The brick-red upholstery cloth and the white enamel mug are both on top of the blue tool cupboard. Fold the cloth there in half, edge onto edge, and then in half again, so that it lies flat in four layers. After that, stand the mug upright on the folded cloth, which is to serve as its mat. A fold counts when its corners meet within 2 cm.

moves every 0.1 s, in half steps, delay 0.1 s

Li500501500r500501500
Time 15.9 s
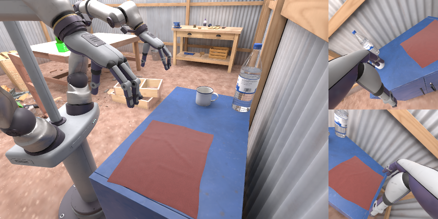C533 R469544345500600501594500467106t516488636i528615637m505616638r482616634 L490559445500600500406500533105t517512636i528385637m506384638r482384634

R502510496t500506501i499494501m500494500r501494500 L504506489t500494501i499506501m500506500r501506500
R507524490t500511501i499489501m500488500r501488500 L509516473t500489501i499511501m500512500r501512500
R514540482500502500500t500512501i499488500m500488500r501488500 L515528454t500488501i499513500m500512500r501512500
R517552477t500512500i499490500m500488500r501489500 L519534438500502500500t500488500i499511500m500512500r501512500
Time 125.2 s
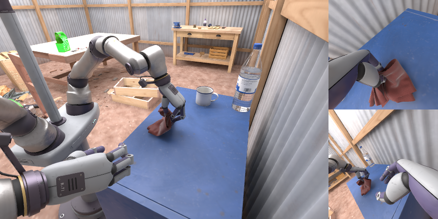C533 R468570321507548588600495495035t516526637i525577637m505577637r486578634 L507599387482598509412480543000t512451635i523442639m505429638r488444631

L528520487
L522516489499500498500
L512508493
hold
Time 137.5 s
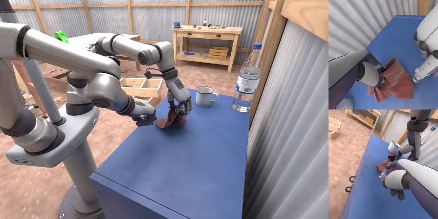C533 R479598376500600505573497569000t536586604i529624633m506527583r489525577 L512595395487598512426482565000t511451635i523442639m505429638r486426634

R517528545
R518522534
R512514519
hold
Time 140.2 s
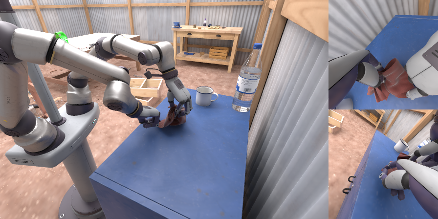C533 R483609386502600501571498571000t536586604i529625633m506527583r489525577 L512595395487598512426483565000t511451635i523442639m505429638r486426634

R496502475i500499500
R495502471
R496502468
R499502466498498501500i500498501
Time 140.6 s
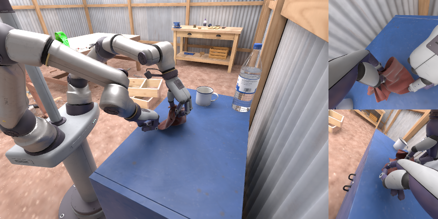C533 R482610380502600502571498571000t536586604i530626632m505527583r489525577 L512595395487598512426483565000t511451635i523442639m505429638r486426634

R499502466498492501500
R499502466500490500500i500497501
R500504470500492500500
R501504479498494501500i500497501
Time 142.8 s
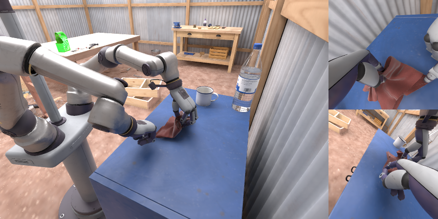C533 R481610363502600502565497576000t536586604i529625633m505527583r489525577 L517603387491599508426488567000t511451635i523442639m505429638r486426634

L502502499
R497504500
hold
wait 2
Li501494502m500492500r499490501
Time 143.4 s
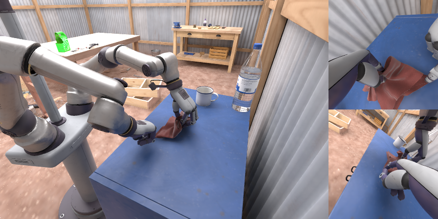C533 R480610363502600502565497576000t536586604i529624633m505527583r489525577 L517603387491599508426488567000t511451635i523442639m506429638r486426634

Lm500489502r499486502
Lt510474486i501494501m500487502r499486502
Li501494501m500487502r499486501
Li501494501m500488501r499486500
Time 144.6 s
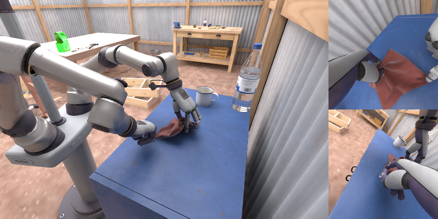C533 R480610363502600502565497576000t536586604i529624633m505527583r489525577 L517603387491599508427488567011t520427623i526406642m506392638r483391634

Li501494499
Li501494499
Li501494499
L504502499i501494499
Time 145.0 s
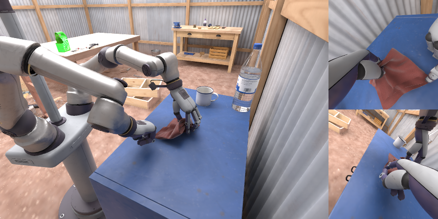C533 R480610363502600502565497576000t536586604i529624633m506527583r489525577 L518603387491599508426488567012t521423621i527398641m506391638r483391634

L509504496497500500500i501494498
L514504495496500498500i501494498
L516504495496500495500i501494498
L518508494496500495500i501494498
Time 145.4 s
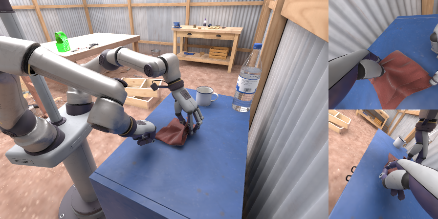C533 R480610363502600502565497576000t536586604i529624633m506527583r489525577 L520603386492600506426490567015t521423620i528390639m506391638r483391634

L515506494496498495500i501494498
L511506494496500495500i501495498
L508504497498500497500
L504502499
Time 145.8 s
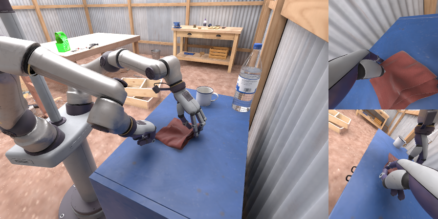C533 R480610363502600502565497576000t536586604i529624633m505527583r489525577 L523605385496600504426494567019t521422620i529383636m505391638r483391634

hold
hold
R500500500500500500500i500497501
hold
hold
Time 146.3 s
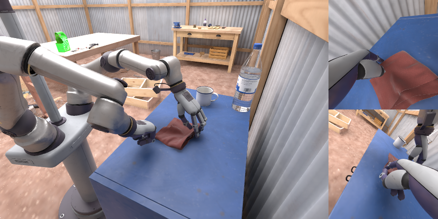C533 R480609363503600503565496576000t536586604i529623633m505527583r489525577 L523605385496600504426495567019t521422620i529382636m505391638r483391634

hold
Ri500499500
L501490502500496500500t497540516i497528502m500519500r502519500
Ri501500500 L501470502500490500500t498567517i498523502m500514500r501513500
L501464504500482500500t496560513i499515500m500508500
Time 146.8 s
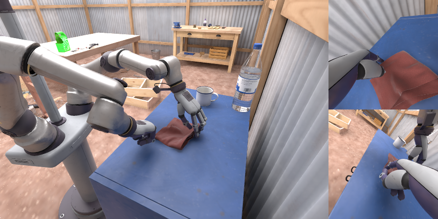C533 R480609363502600503565496576000t536586604i529622633m505527583r489525577 L523604385496600504425494566021t521431625i528389638m505396638r483395634

Ri500501500 L499474508502476499500t498534503
L497486512500470497500t499515499r500499500
L495492514500468497500t498507499
L494496515500468497500t499504499
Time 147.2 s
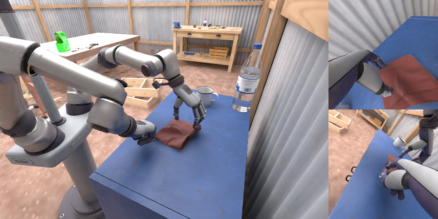C533 R480610363502600503565497576000t536586604i529624633m506527583r489525577 L523598387496600503415495552069t518490638i527404638m506404638r484404634

L495498516502466496500
L496500518500464497500
L495502516502466499500
Ri500501500 L495502516502466499500
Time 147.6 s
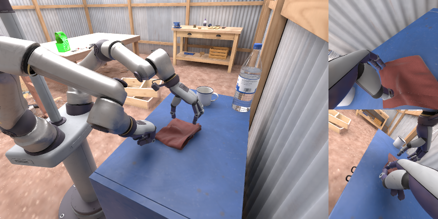C533 R480610363502600503565497576000t536586604i529624633m506527583r489525577 L522598390497600503404497528073t517494637i527404638m506404638r484403634

L495504514502466499500
L495510516500466497500
Ri500499500 L495516516500466497500
L496518515502468499500
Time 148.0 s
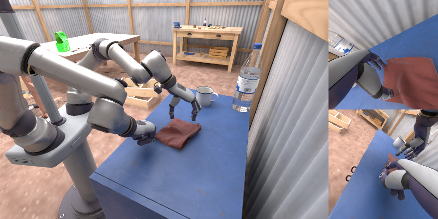C533 R480610363502600502565497576000t536586604i529625633m506527583r489525577 L521599394498600503400498503073t517494637i527404638m505404638r484403634

L496520511502472499500
L497518510502478499500
L498514507502484499500
L500510503502488499500
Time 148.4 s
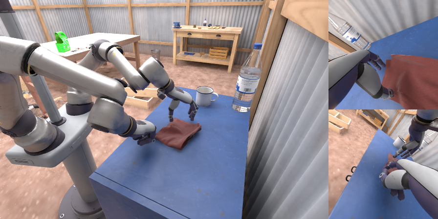C533 R480610363502600502565497576000t536586604i529624633m505527583r489525577 L520603397499600503402499482073t517494637i527404638m505404638r484403634

Ri500499500
hold
hold
hold
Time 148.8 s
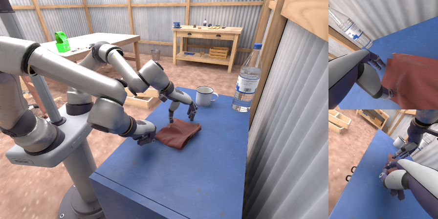C533 R480610363502600502565497576000t536586604i529624632m505527583r489525577 L520604397499600504403500477073t517494637i527404638m506404638r484403634

L500506500
L499516498
L499522498
L498522501
Ri500499501 L500516503
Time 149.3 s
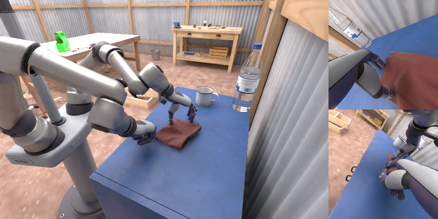C533 R480610363502600502565497576000t536586604i529624632m506527583r489525577 L520607397499600504403500477073t517494637i527404638m506404638r484403634

L500510500
L500508500
L500508500
Lt500499500
L500508500502500499500
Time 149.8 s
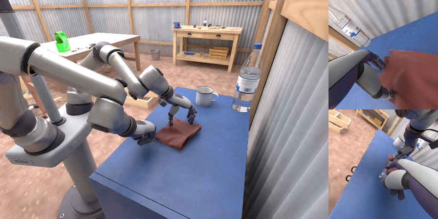C533 R480609363502600502565497576000t536586604i529624633m506527583r489525577 L520609397499600503403500477073t517494637i527404638m506404638r484403634

hold
hold
Ri501500500 Lt500498500
R500502500 L500508500501500502500
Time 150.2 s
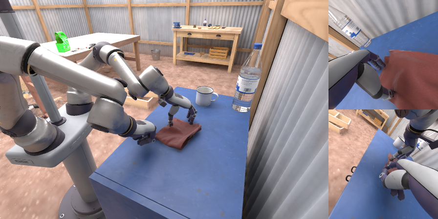C533 R480609363502600502565497576000t536586604i529624633m505527583r489525577 L520609397499600504403500477073t517494637i527404638m506404638r484403634

R500504500 L502508499504500505500i500499499
R500506500
L500506500
Li500499500
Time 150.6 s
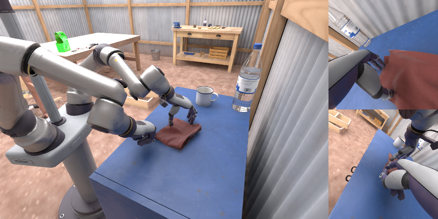C533 R480610363503600503565496576000t536586604i529625633m505527583r489525577 L520609397498600505403499477073t516493637i527404637m505404638r484403634

L500508500
hold
Li500499501
Ri500498501
hold
R500504500 L498508501t500501500i500497500m500497499r500498500
L497508502501506502500t500507501i501491500m500493500r499493500
R500506500 L495508504501510502500t500508500i501490500
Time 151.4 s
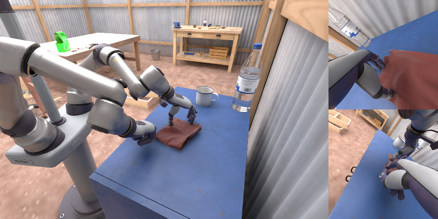C533 R480610363503600503565496576000t536586604i529625633m505527583r489525577 L520609397498600505403499477073t516493637i527404638m506403638r484403634

L494508505501510502500t500508500i501491500
L494508505501510502500
L495508506500510500500t499505499i500496499
L495508504498508501500t499499500i500499500m500501500r500504500
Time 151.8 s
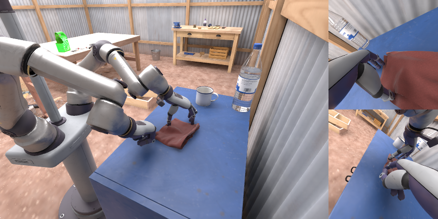C533 R480610363503600503565496576000t536586604i529625633m505527583r489525577 L519609397498600506401499484087t517500637i527395639m505397638r483397634

Ri500498500 L497508502500506503500t500492501i500504501m500503500
L498506501t500485501i499508501m500504500
Li499508501
Ri500497501 Lm500502500r500501500
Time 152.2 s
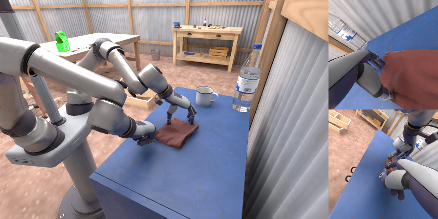C533 R480610363503600503565496576000t536586604i529625632m505527583r489525577 L518609398498600505401499488081t517495638i527396639m505400638r484400634

Lt500496500i500504500m500502500r500503500
Ri500497502 Lt500500499i500502499r500504500
Lt500502499i500500499
L498508501503502500500m500501500r500503500
R500506500 L498508501503504500500i500502500m500503500r500504500
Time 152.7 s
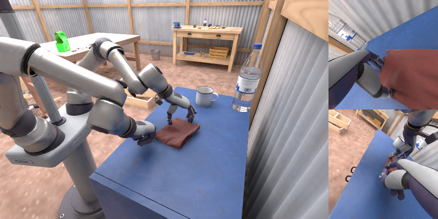C533 R480610363503600503565496576000t536586604i529625632m505527583r489525577 L518609398498600505401499488073t517491637i527401638m506403638r484404634

Ri500497501 L500506503501504502500
L501506502501504502500r500503500
Ri500497501 L500508500
hold
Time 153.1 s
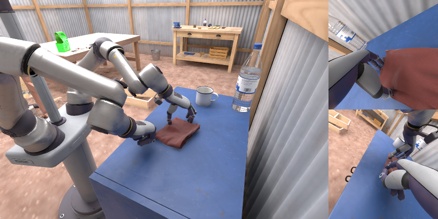C533 R481610363503600503565495576000t536586604i529624632m506527583r489525577 L518609398498600506400498491073t517493637i527401638m506405638r485408634

Ri500496502 L498508501501500502500
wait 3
L500506500501500504500
hold
L498506501
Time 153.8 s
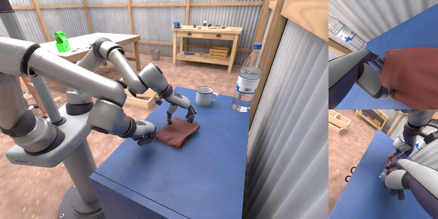C533 R481610363503600503565495576000t536586604i529624633m505527583r489525577 L518609398497600506400498491073t517493637i527401638m506405638r485408634

hold
hold
L500506500501500504500t500494500i500504500m500502499
L503504500500498510500t500485499i499509500m500505499
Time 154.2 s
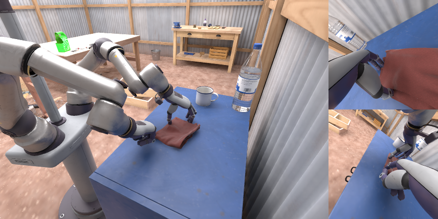C533 R481610363503600504565495576000t536586604i529624633m505527583r489525577 L518609398497600506400497491072t517492637i527401638m506405638r485408634

L504506499t501477498i499515500m500508499r500501500
L504508499501498504500t501481497i499515499m500509499r500504500
L503510500501498502500t500491499m500508500r501508500
L500510500502498499500i500506499m500507500r501511500
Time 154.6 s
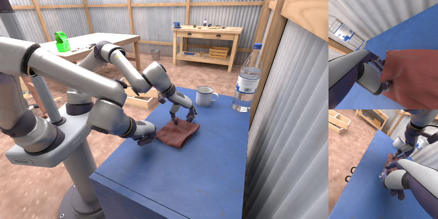C533 R481610363503600503565495576000t536586604i529624633m506527583r489525577 L520608398494600506401494489038t518470635i526416637m506415637r485411634

L497508500500500497500t499503501i500503500r501509500
L497508500500500497500t499503501m500503500r501507500
Lt499503501i500501501m500502501
Lt500503501r500503500
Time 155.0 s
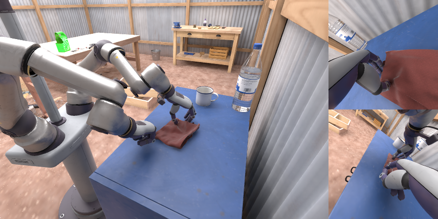C533 R481610363503600504565495576000t536586604i529624633m505527583r489525577 L520609398497600506401497489035t517472636i525419637m506421637r486422634

hold
Lm500502500r500502500
Lt500501500r500502500
L498508501501504502500t500503500i500499500m500499500r500499500
L497508502504508502500t500511501i501492501m500490501r499489501
Ri500497501 L497508502504512502500t500519501i501484501m500482501r498481501
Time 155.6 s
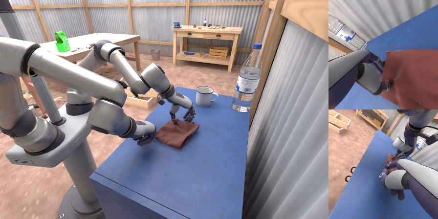C533 R481610363503600504565495576000t536586604i529624633m505527583r489525577 L520609398497600507401498490037t517474636i525419638m506423638r486425634

L498508504504514502500t500520500i502482500m500482500r498478500
L499508506504514502500t500516499i502484499m500487499r499486499
L499508506502514503500t500507499i501488499r499493499
L499506506501512502500t500502500
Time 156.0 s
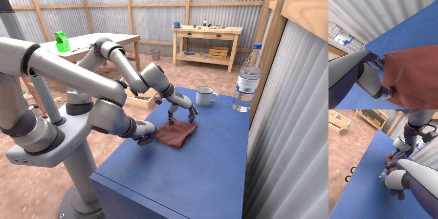C533 R481610363503600503565495576000t536586604i529624633m506527583r489525577 L519609399498600509400498499076t517495637i527403638m506402638r484402634

Ri500496501 L499506506501508502500i500495500
L500504503501506504500
L501504502500502507500t499500500i500499500
L501504502502500509500i500501500
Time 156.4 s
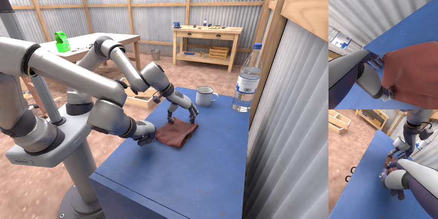C533 R481610363503600503565495576000t536586604i529624632m506527583r489525577 L519609400498599510400497506082t517497637i527396638m505400638r484400634

Ri500496502 L498502501502500509500t500497500i500503500m500501500r500504500
L498504501502500509500t500492500i500506501m500503500
L498504501500500507500t501500500i500505501m500501500r500499500
Ri500496502 L498506501500500507500t500503500m500499500
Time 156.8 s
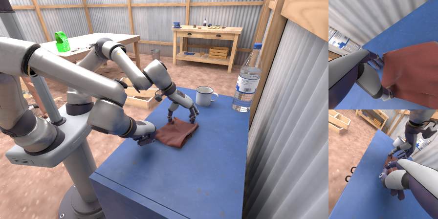C533 R481610363503600503565496576000t536586604i529624632m506527583r489525577 L520608400493599510400493506078t517494637i527397638m506401638r484403634

Lt500504500i500503500
Li500504500
hold
hold
L497502502500492497500t500503500i500500501m500497500r500497500
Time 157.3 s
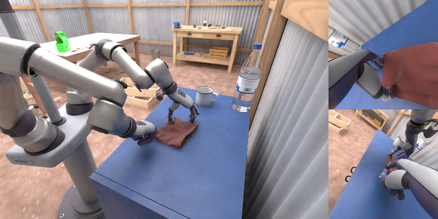C533 R481610363503600503565495576000t536586604i529624633m505527583r489525577 L520608400491599510401491506079t517496637i527400638m506400638r484400634

L496496505501488492500i500499501
L498484507500496493500m500498500
L501470504498506497500i500498500
L503462500497514500500
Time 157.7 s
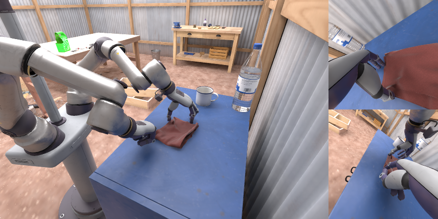C533 R481610363503600504565495576000t536586604i529624633m506527583r489525577 L519606401495599510400495502084t517499637i527400639m505398638r484398634

L505462496496522501500i500499499
L507472492493526500500
L508486487494528499500
L507494482494530499500
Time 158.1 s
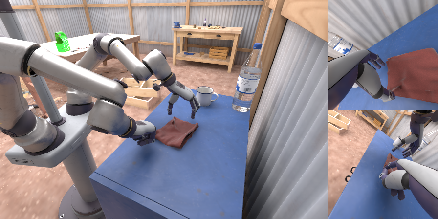C533 R481610363503600503565495576000t536586604i529624633m506527583r489525577 L520599400497600507402496517084t517499637i527399638m505398638r484398634

L507498482493532500500
L508500484493532500500
L506500485493530500500
L505502486493530500500
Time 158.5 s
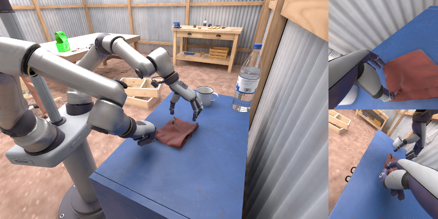C533 R481610363503600503565495576000t536586604i529624633m506527583r489525577 L522598396498600503408497540084t517499637i527398638m505398638r484398634

L500504487494530499500
L497506490494526499500
L497504492494522499500
L499504496496518501500
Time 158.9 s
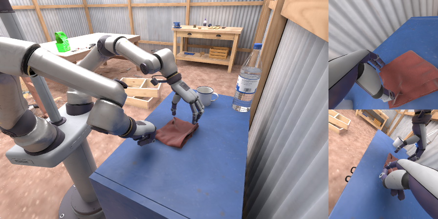C533 R481610363503600503565495576000t536586604i529624633m506527583r489525577 L522599393499600499419500558085t517499637i527398638m506398638r484398634

L500504497497514500500
L499502498
hold
hold
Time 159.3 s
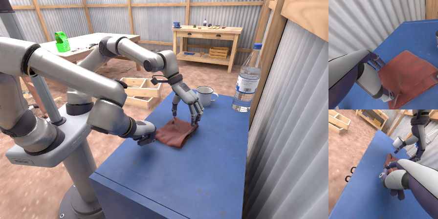C533 R481610363503600503565495576000t536586604i529624633m506527583r489525577 L522600393499600497425502566085t517499637i527398638m505398638r484398634

hold
L499502498500500503500t500496500i500505500m500505500r500505500
L498506497496498505500
L496512498495496506500t500496500
L497516500t500494500i500504500
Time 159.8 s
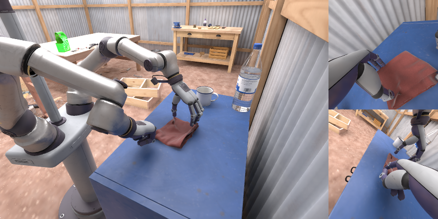C533 R481610363503600503565495576000t536586604i529624633m505527583r489525577 L521600392497600495425501566078t517496637i527402638m506401638r484401634

L499520498t500499500i500501500
L502526499i500499500
L500526500
L500526500i500499500
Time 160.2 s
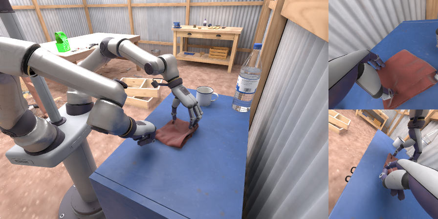C533 R481610363503600503565495576000t536586604i529624633m506527583r489525577 L521604392496600494424501565074t517494637i527404638m506403638r484402634

L500524500
L500522500
L498518501
hold
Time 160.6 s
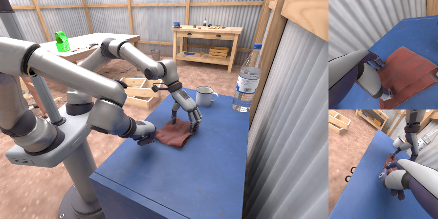C533 R481610363503600503565495576000t536586604i529624633m506527583r489525577 L521608392497600494424502565075t517495637i527403638m505403638r484402634

L498514501t500499500
L498512501
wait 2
R500494500500500500500 Lt499498500i500500501
R501480502503500498500
R510464503i500499501
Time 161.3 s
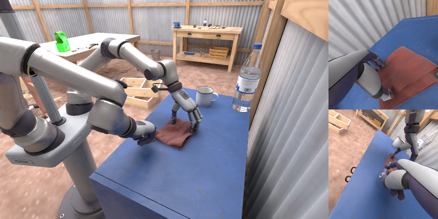C533 R480609363503600504565495576000t536586604i529622633m505527583r489525577 L521608392497600494424502565075t517495637i527403638m505403638r484402634

R524454499i500503499 Lm500499501r500501501
R557458492
R588470486
R602484486 Li500500499
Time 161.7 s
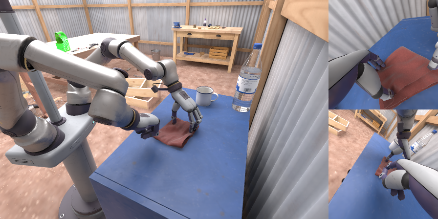C533 R487601363504600505565493576000t536586604i529623633m505527583r489525577 L521608392497600494424502565075t516494637i527403639m505403638r484402634

R600498487
R582514493
R562528499
R538536501 Lt500499500
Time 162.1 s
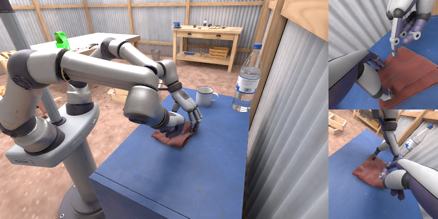C533 R507600361503600505564494576000t536586604i529624633m505527583r489525577 L521608392497600494424502565074t516494637i527404638m506403638r484403634

R521538501
R510532497
R502526493 Lm500499500r500500499
R494514485
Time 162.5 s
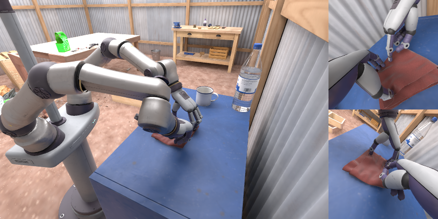C533 R513607361504600505565494576000t536586604i529624633m505527583r489525577 L521608392497600494424502565074t516494637i527404638m505403638r484403634

R485508476
R477502467
R475502464
R474500462
